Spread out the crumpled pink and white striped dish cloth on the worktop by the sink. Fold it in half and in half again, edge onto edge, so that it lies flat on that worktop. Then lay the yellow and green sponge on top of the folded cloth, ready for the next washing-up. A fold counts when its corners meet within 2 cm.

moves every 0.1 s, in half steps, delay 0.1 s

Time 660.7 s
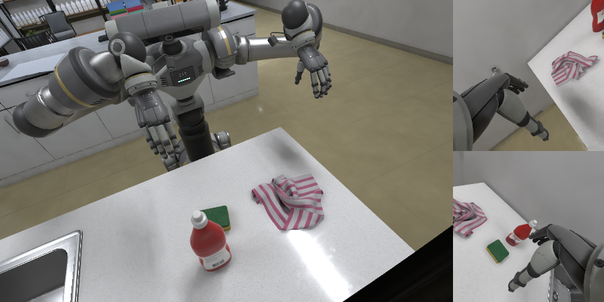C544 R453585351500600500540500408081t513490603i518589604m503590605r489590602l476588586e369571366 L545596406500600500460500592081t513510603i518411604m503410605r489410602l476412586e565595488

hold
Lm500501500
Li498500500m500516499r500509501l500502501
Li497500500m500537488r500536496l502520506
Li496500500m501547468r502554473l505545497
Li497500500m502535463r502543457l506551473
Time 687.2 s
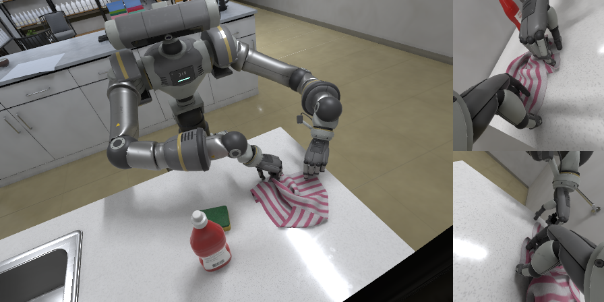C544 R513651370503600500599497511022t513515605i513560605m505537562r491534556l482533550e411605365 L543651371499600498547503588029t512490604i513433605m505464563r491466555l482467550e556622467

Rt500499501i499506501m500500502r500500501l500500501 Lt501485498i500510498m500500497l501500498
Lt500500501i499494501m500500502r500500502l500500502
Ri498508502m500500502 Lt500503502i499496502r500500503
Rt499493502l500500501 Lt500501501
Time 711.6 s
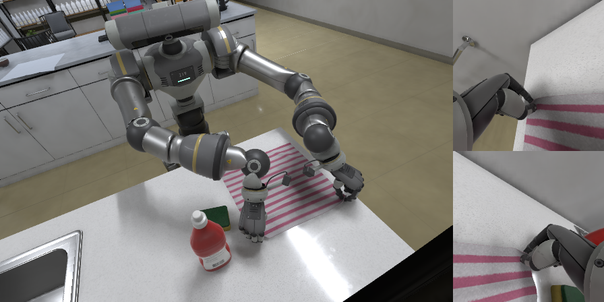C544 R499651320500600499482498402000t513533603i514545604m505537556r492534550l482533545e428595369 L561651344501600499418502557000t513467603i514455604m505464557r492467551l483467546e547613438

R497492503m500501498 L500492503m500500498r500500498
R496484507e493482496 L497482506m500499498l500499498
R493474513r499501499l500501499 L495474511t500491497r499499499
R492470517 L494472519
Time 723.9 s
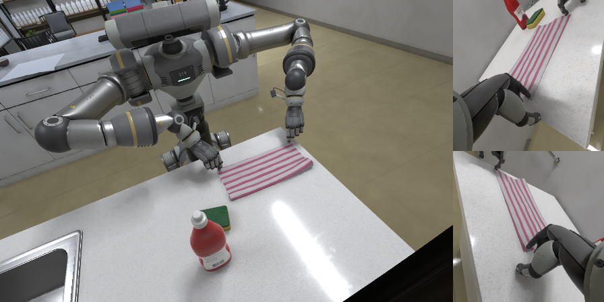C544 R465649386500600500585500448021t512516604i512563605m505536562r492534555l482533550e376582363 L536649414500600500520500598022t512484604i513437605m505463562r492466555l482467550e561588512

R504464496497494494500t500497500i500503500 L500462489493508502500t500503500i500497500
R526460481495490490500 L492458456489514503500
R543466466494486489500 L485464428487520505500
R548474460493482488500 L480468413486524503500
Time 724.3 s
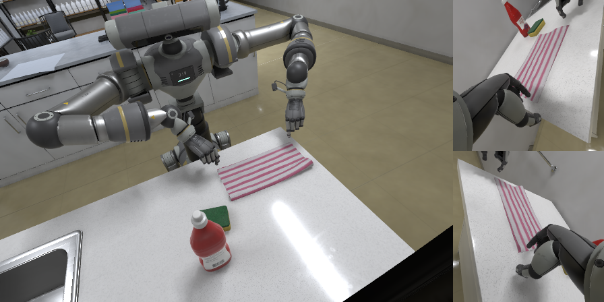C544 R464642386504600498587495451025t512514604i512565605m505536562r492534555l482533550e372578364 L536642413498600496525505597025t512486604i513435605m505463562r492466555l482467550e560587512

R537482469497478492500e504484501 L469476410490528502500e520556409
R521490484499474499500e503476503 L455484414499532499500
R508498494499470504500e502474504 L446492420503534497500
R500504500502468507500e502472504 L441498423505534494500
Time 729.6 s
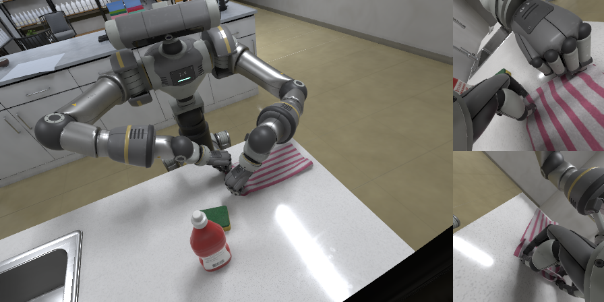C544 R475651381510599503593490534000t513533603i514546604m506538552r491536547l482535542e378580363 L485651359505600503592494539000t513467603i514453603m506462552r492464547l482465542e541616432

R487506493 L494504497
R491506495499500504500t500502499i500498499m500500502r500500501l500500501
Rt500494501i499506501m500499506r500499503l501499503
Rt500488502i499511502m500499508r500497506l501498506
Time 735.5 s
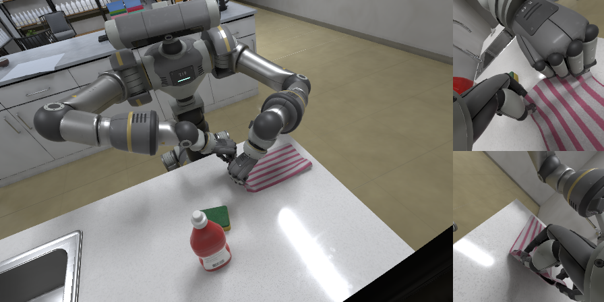C544 R480641384508600503593491535000t513531603i514545604m506537553r491536547l482535543e383573363 L489641360505600503592494539000t513467603i514454603m506462552r492464547l482465542e544611433

R513492504496500510500 L511490505495500511500
R526484510492500517500 L524484509492500517500
R537476516491500524500e577448512 L533478514489500523500e528506540
R553470522491500524500e588450517 L549470521490500526500
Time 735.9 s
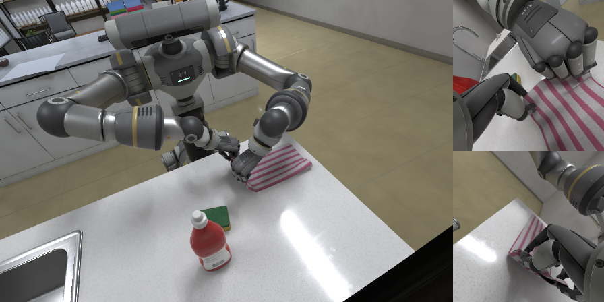C544 R483639385501600500594499535000t513531603i514545604m506537553r491536547l482535543e389569364 L492639361497600499592503538000t513467603i514454604m506462552r492464547l482465542e547612437

R563468526492500520500e591460523 L563464526491500524500
R570468527493500516500e593468527 L572466529492500520500
R576472530493500513500e593478530 L577474531494500519500
R577492531495500511500e594494531 L582494533494500519500
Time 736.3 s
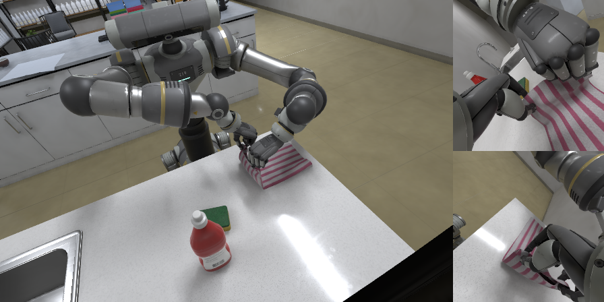C544 R496632390485599494593516534000t513531603i514545604m506537553r491536547l482535543e409559368 L504631366480598492590522538000t513467602i514453604m506462552r492464547l482465542e553613449

R577512531496500510500e594508534 L583512534493500516500
R575530532496500510500e592526534 L579530533495500514500
R573540530495500509500e584552527 L577544531496500513500
R569550529496500507500e574574523 L572554529496500510500
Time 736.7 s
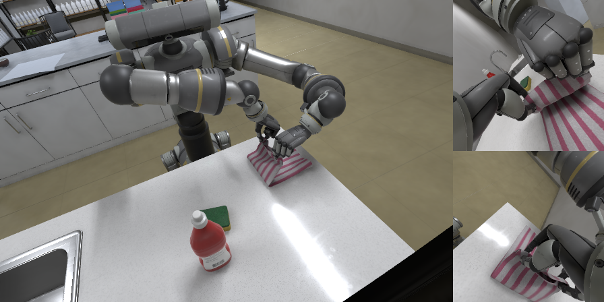C544 R510633395478597491591524534000t513531603i514545604m506537553r491536547l482535543e430561375 L520631372469594487587533537000t513467602i514453604m506462552r492464547l482465542e557615460

R563550523497500506500e564578525 L566554526497500509500
R552542521e552568524 L555544524497500506500
R540534519499500501500e539556520 L542538520499500504500
R526524510e525540515 L529526510
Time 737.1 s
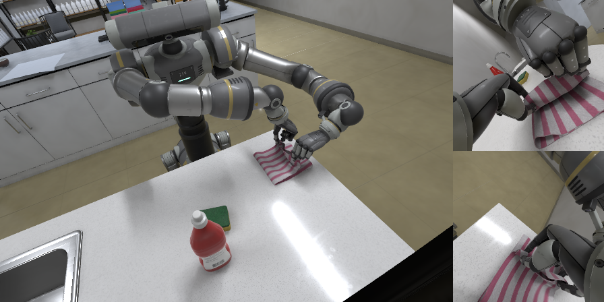C544 R526644402472595489589530533000t513531603i514545604m506537553r491536547l482535543e444577380 L536643379461591485584542535000t513466602i514453604m506462552r492464547l482465542e558618467

R516514504e513524509 L516514504
R506504503e507512504 L506504503
hold
R501502499 L500502500
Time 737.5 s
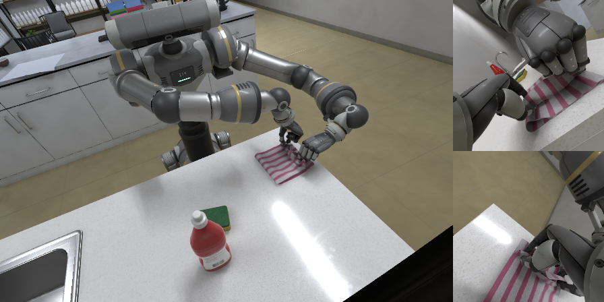C544 R530647403471595489589531533000t513531603i514545604m506537553r491536547l482535543e448583382 L540647380460591484583543535000t513466602i514453604m506462552r492464547l482465542e558619467

hold
hold
R504500504 L504498501
R510500504e507512507 L510498504
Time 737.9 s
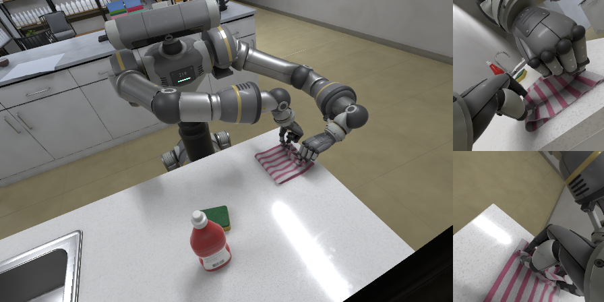C544 R530647403472595489589530533000t513531603i514545604m506537553r491536547l482535543e448583382 L540647381461591485583542535000t513466602i514453604m506462552r492464547l482465542e558619467

R511498505e510518507 L513498507
R511498505e507516507 L511498505
hold
hold
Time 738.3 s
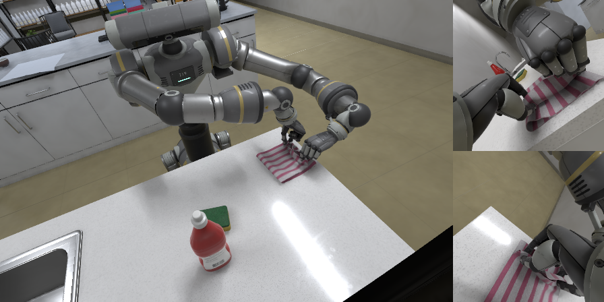C544 R532647404472595489589531533000t513531603i514545604m506537553r491536547l482535543e449586384 L542647382461591485583542536000t513466602i514453604m506462552r492464547l482465542e558618468

L500500500
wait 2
Rt500504499i500497499m500500502r500500501l500500501 Lt500498499i500502499m500500502r500500501l500500501
Rt500497501i499505501m500499503r501499505l500499503 Lt500506501i500495501m500501506r500501505l501502505
Rt500492501i499511501m499499507l501498506 Lt500511502i499491502m500501508r500503506l500501505
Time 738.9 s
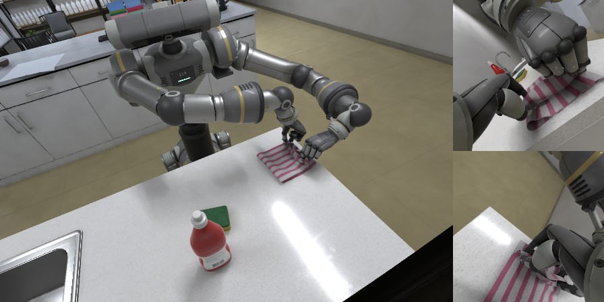C544 R533647404472595489589530533000t513531603i514545604m506537554r491536548l482535543e450586384 L543647381461591485583542536000t513467602i514453604m506462553r492465547l482465543e558618468

Rt500491501i499511501m499500505r500499507 Lt500511502i499491502m500501507r500501506l501502505
Rm500500503r500499504 Ll500501503
Rm500500502 Lr500500503l500501502
Rt500499500m500500502r500500501l500500501 Lm500500501
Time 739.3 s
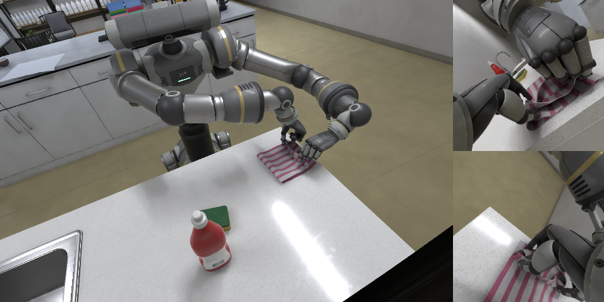C544 R533647404472595489589530533012t513522604i513557605m505536560r492534555l482533549e450586384 L543647381461591485583542536012t513478604i513444606m506464561r492466555l482467549e558618468

Ll500500501
R503500503501498496500m500500502 L501498501503500491500
R504500504504498493500e491518492 L506498503507500484500
R506500505507498487500e485532486 L507496504509498476500
R510502507508498483500i500499500e481540485 L510496504512498470500
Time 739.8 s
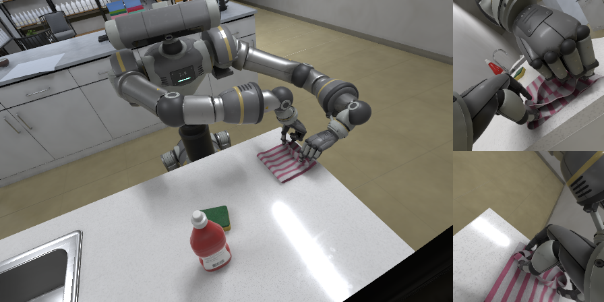C544 R533647405475596490590527534012t513522604i513557605m505536562r492534555l482533550e449588383 L543646382466593487586536536012t513478604i513443606m506464562r492467556l482467550e558617468

R515502511508500480500e484542488 L514496505513498468500
R520502513508500480500e488534492 L520498508513500471500
R525500515508500480500e494526497 L527498512512500476500
R527494518508500480500e496518502 L530494512509500478500
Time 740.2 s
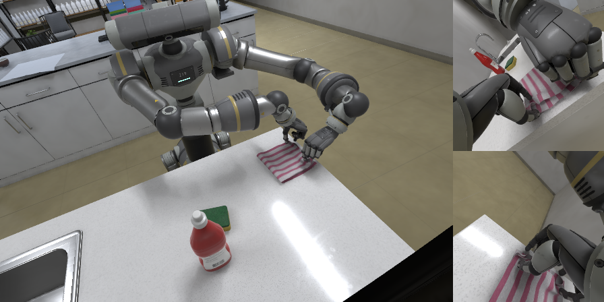C544 R536647407487599495592514536012t513522604i513557605m505536562r492534555l482533550e446596381 L547646383486599494590516540012t513478604i513443606m506464562r492467556l482467550e560612468

R522480518507500484500 L527478512505500486500
R517464514 L520462508504500493500
R513460509501500496500 L514462505503500497500
R509468505 L509468503
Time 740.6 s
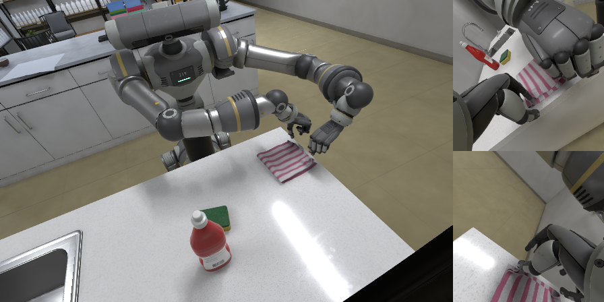C544 R542643411499600500593501536012t513522604i513557605m505536562r492534555l482533550e446597381 L553642386499600500592501540012t513478604i513443606m506464562r492467556l482467550e561608467

R501482501 L503482503
R500494500 L500494500
L500500500
hold
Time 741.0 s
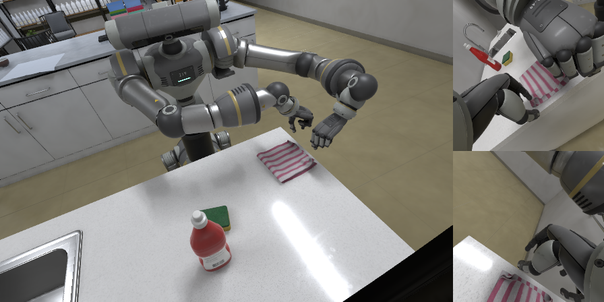C544 R543639411500600500593500536012t513522604i513557605m505536562r492534555l482533550e447595382 L554637386500600500592500540012t513478604i513443606m506464562r492467556l482467550e562607467

R497502500 L499502499
R484512493500498500500 L487508491
R471524487 L474516481
R464534483501498501500 L469526474
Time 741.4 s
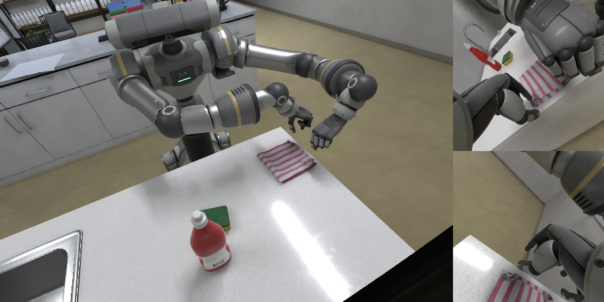C544 R543639411501600500593500536012t513522604i513557605m505536562r492534555l482533550e445596381 L554637386500600500592500540012t513478604i513443606m506464562r492467556l482467550e561607466

R467540488e471516481 L474532475
R489534498500498500500 L493532488
R510524507 L510528498
R519514509 L517524505
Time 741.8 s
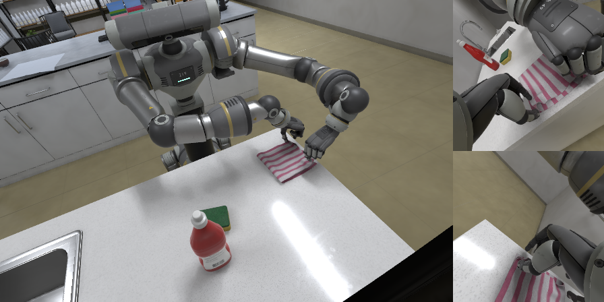C544 R536647409500600500593500538012t513522604i513557605m505536562r492534555l482533550e440600377 L549644381500600501592500540012t513478604i513443606m506464562r492467556l482467550e560610463

R517508508 L516520504
R511506505 L511512502
L506510503
R501504501
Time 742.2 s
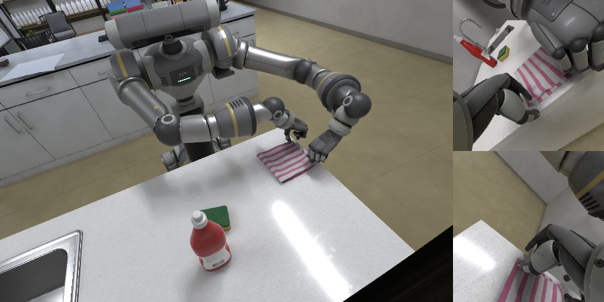C544 R540650410500600500592500538012t513522604i513557605m505536562r492534555l482533550e444601380 L552648382500600500592500540012t513478604i513443606m506464562r492467556l482467550e559611464

L500504500
hold
L500502500
hold
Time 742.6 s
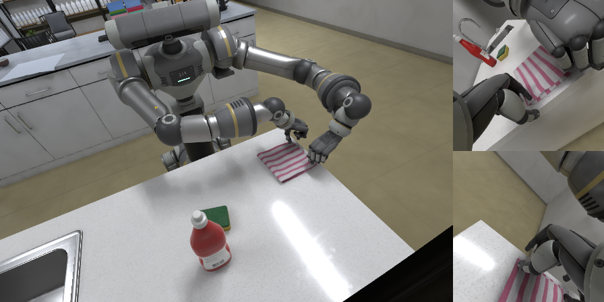C544 R540650410500600500592500538012t513522604i513557605m505536562r492534555l482533550e444601380 L552649382500600500592500540012t513478604i513443606m506464562r492467556l482467550e559612464

hold
R500494500t500496500i500504500 L500492500
R500482497t500492500i500508500 L501480501i500500499
R496468493500504500500t500488500i500510500 L502466504
R487460488501512499500t500489500i500511500 L503458508500498500500
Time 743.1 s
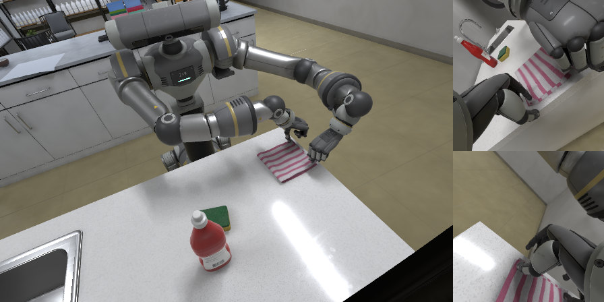C544 R540648410500600500592500538017t513518604i513560605m505536563r492534555l482533550e444601380 L552648382500600501592500540012t513478604i513444605m506464562r492467556l482467550e560611464

R472460474500524497500t500489500i500511500 L505462513500494500500
R461466460500534497500t500490500i500511500 L506472514500492500500i500500501
R452472452500540497500t500489500i500511500e444464461 L508478515500492500500
R449474449500544497500t500489500i500511500 L509480517500490500500
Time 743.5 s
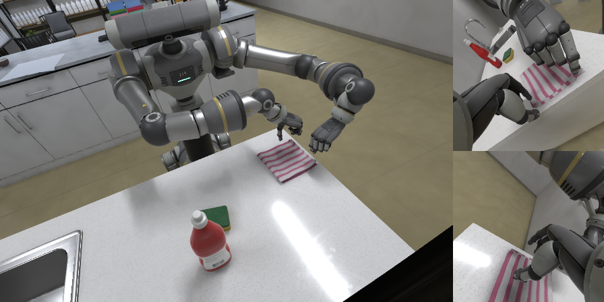C544 R533639403502600500598498518041t513503605i513576606m505536563r492534555l482533550e437595374 L553639385500600500590500544012t513478604i513443605m506464562r492467556l482467550e561608467

R447472448501546496500t500492500 L509480520500490500500
R447474448501548496500 L511480521500490500500e508482527
R447476445500548497500 L510482518500490500500
R447476445500546497500 L509482517500492500500
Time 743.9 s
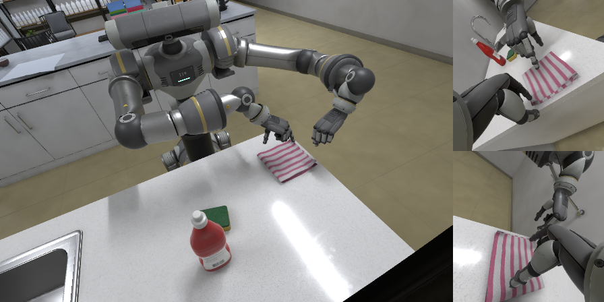C544 R521633392505600499598495483055t512493604i513585605m505536563r492534555l482533550e424589367 L556635389500600500586500551012t513478604i513443606m506464562r492467556l482467550e563606472

R443482444500546497500 L508486515500494500500
R439488440497546497500e447490483 L506488511500494500500
R433496434497546497500e443492485 L503494506
R427504429497546497500e439498486 L501498501
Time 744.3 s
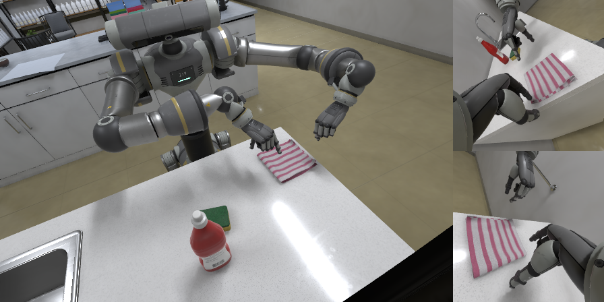C544 R508630379507600495586492450055t512493604i513585605m505536563r492534555l482533550e412587364 L557632392500600500583500555012t513478604i513443606m506464562r492467556l482467550e564604476

R424506426497546497500e439502489
R425506427496546499500e442504495
R425508427496546499500e445504498
R425508427494546497500e448504497
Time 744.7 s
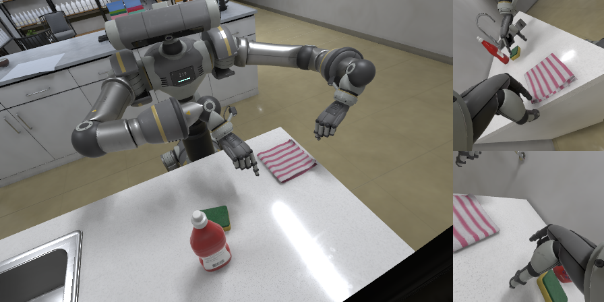C544 R492631363507599491563488424055t512493604i513585605m505536563r492534555l482533550e398587361 L557632392500600500583500555012t513478604i513443606m506464562r492467556l482467550e564603477

R424510426496546499500e452506499 L500502500
R427508426497546497500e455506501
R428506430496544499500e459504503
R433506437496542499500e465504503
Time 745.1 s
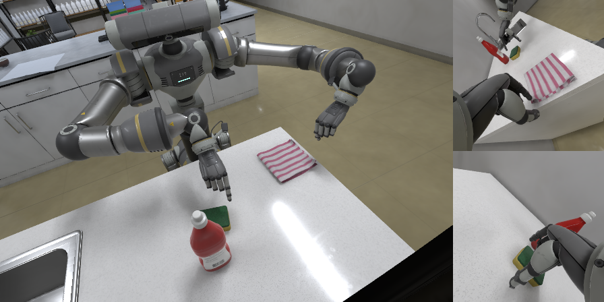C544 R475633347505599486533485407055t512493604i513585605m505536563r492534555l482533550e387588361 L557632392500600500583500555012t513478604i513443606m506464562r492467556l482467550e564603477

R450506451497532497500
R469504468499520499500
R487500485
R496500496499502501500
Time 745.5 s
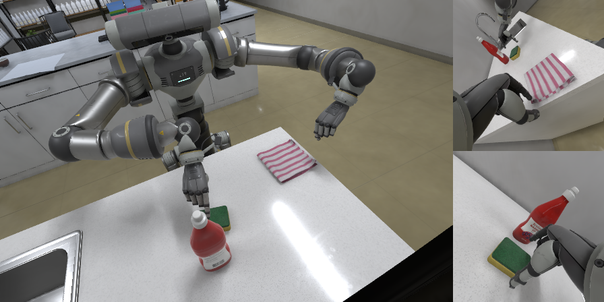C544 R465634338503599483513483402055t512493604i513585605m505536563r492534555l482533550e381590362 L557632392500600500583500555012t513478604i513443606m506464562r492467556l482467550e564604477

hold
hold
R503504497504500501500t500499500i500501500 L507494504500496500500
R503510494510500501500 L516486507500494500500
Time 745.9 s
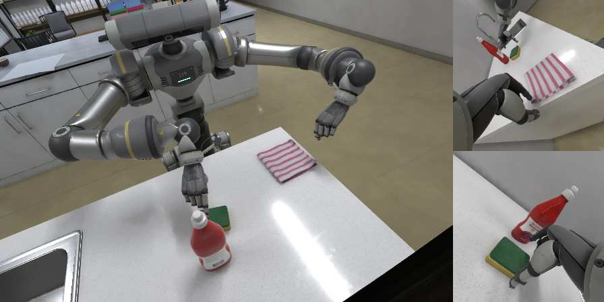C544 R465634337502599483513483402055t512493604i513585605m505536563r492534555l482533550e381590362 L557632392500600500583500555012t513478604i513443606m506464562r492467556l482467550e564603477

R504520490516500501500 L529476513500490500500
R505530486520498502500 L539468517500488500500
R505536486517498502500 L543466518500486500500
R504540490513500501500 L540468519500486500500
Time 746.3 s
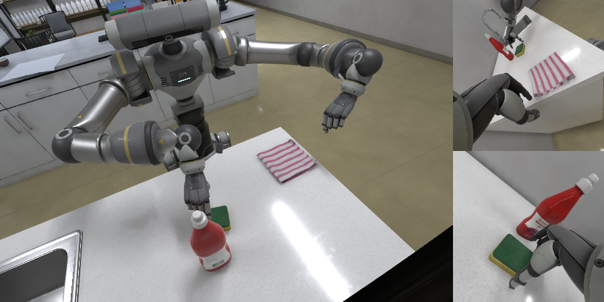C544 R466639335501600495514495401056t512493604i513586605m505536563r492534555l482533550e382591362 L564626395500600500579500562012t513478604i513443606m506464562r492467556l482467550e564601479

R503540494507500501500e507512501 L536472517500488500500
R501536496 L532476513500492500500
R501526496 L523484511500494500500
R500520497 L514490508500496500500
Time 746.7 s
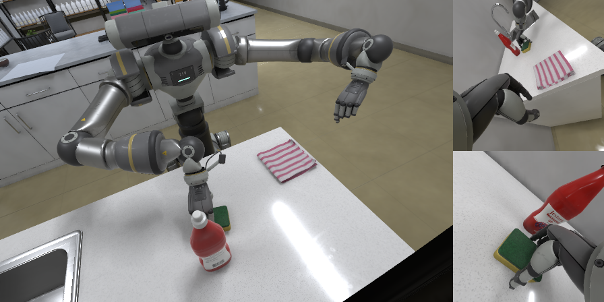C544 R466647334500600500514500401056t512493604i513586605m505536563r492534555l482533550e383595362 L572620398500600500573500568012t513478604i513443606m506464562r492467556l482467550e565598481

R500510500
L503498500
hold
Rt500503500i500498500
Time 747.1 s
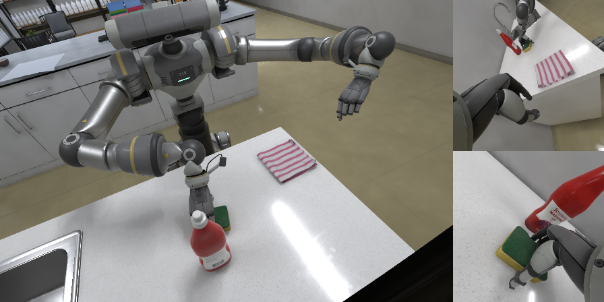C544 R466649334500600500514500401056t512493604i513586605m505536563r492534555l482533550e383596362 L573619399500600500573500569012t513478604i513443606m506464562r492467556l482467550e565598482

Rt500506500i500495500
Rt500509500i500492500
Rt500510500i500491500
Rt500510500
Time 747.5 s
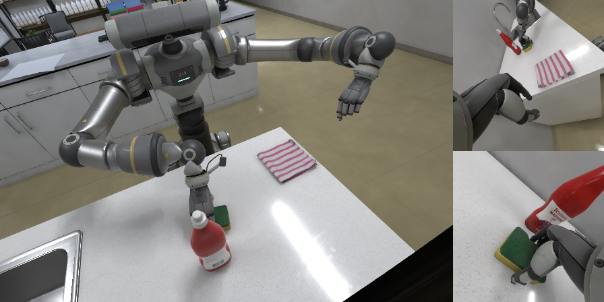C544 R466649334500600500514500401047t513499604i513581606m505536563r492534555l482533550e383596362 L573619399500600500573500569012t513478604i513443606m506464562r492467556l482467550e565598481

Rt500506500i500493499
Rt500506500i500497500
Rt500505500i500495500
Ri500494500
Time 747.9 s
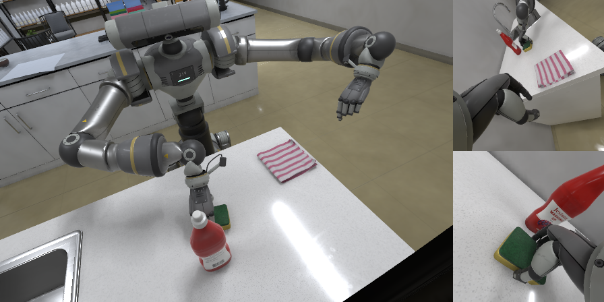C544 R466649334500600500514500401038t512505604i513575605m505536563r492534555l482533550e383596362 L573619399500600500573500569012t513478604i513443606m506464562r492467556l482467550e565598481

Ri500495500
Rt500504500i500495500
Rt500501500i500499500
Rt500505500i500494500m500500499
Rt501510500i501489500m500500497r500500497l500500498
Rl501500498
R501494501t501510500i501490500m500500497
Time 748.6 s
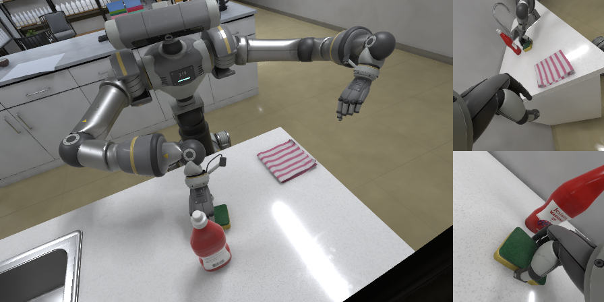C544 R466649334500600500514500401034t512507604i513571605m505536561r492534555l482533549e383596362 L573619399500600500573500569012t513478604i513443606m506464562r492467556l482467550e565598481

R502484504t500510499i500491499m500500497r500500498l501500498
R505470510i500491499r500500498
R506460517t500509499i500491499m500500497r500500498l500500498
R512454525i501492499r500500498l500500498
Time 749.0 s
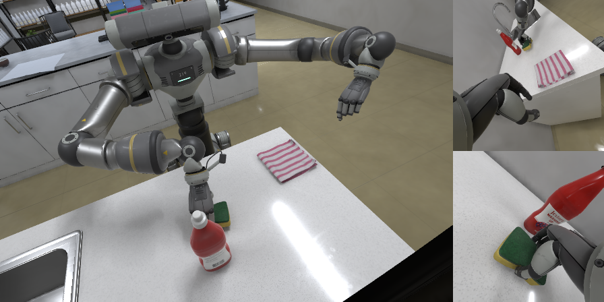C544 R466647334500600500514500401028t513511604i513567605m505537558r492534552l483533547e383595362 L573619399500600500573500569012t513478604i513443606m506464562r492467556l482467550e565598481

R515456531t501505500i501494500m500500498e514474497
R514468526t500504500i500496500r500501499l500501499
R509478517t500503500m500500501r500501500l500501501
Rt500503500i500496500m500500503r500501502
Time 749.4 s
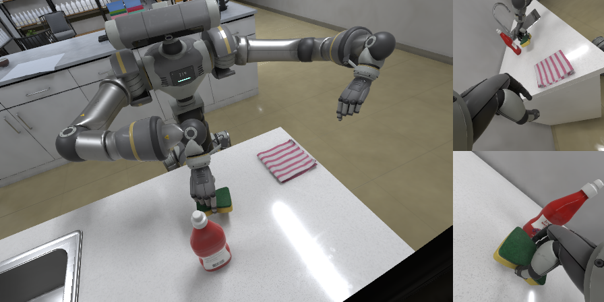C544 R469637340500600499514499401028t513511604i513567605m505537555r492534550l482533545e386590362 L573619399500600500573500569012t513478604i513443606m506464562r492467556l482467550e565598481

R501496501i500497500l500500502
Rm500500503r500500502l500500502
Rt500504500r500499502
R501500501t500508499i501492499
R510498512500498500500t501512499i502488499m500500498r499500499l500500499
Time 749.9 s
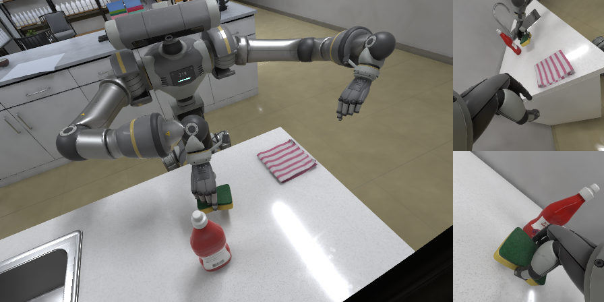C544 R470635341500600500514500401031t512509605i512569606m505536559r492535552l482534547e386589361 L573619399500600500573500569012t513478604i513443606m506464562r492467556l482467550e565598481

R525498526500496500500r499500498l500500498
R547496549500494500500t501509499i501492499m500500497r500500498
R564494569500492500500t500506499i500494499r500500498l500501498e568494501
R573492580500492500500t500504500i500496500r500501499l500500499e581492504
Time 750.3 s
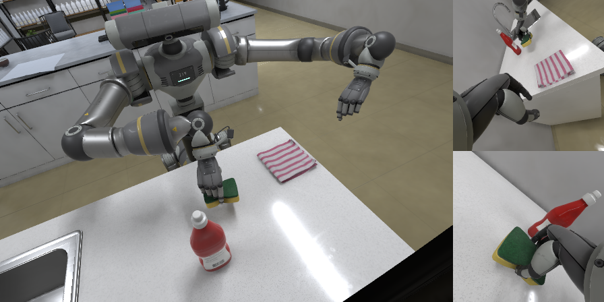C544 R474635345500600500515500401026t513512604i513565605m505536557r491534551l482534546e392590361 L573619399500600500573500569012t513478604i513443606m506464562r492467556l482467550e565598481

R578492584500490500500t500503500i500497500m500500501r500501500l501500500e588494511
R579492585501490501500t500503500m500500502r500500501l501499502e591496517
R578492584501490501500i500496500r500500502e591498523
R579494582500490500500t500504500i500496500m500500502l500500502e590500530
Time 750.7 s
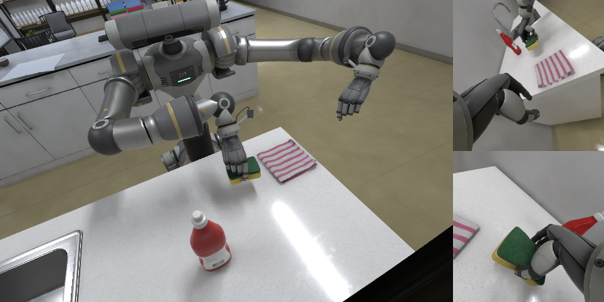C544 R493633365500600500523500403029t512510605i513567605m505536557r492535551l482534546e411588363 L573619399500600500573500569012t513478604i513443606m506464562r492467556l482467550e565598481

R579498580500490500500t500504500m500500502r500500502e589500534
R579504577501488499500i500496500m500500502l500500501e585502538
R577514572501488499500t501508499i501492499e581508543
R577524567499488499500t501512499i501488499m500500498r500500498l500500499e575512546
